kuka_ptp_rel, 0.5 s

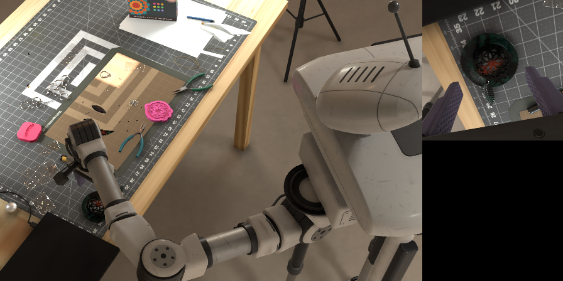R joints -15 97 86 96 82 94 58, 680 -292 838, 0 0 -100, 65 -76 0, 76. Torso joints 505. Camera 724 704 2338, -20 -57 -80, -96 29 3

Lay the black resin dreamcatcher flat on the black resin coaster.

PTP_REL {A1 0.32, A2 2.72, A3 -2.74, A4 -1.67, A5 -2.84, A6 2.68, A7 0.61}
